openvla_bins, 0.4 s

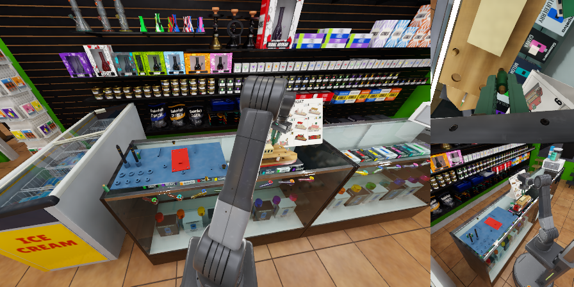R 328 -20 795, 0 81 59, -63 -46 63, 13. Head 4 36. Camera 579, 0 -81 -59

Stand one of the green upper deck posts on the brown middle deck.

128 133 132 128 129 126 16 128 128
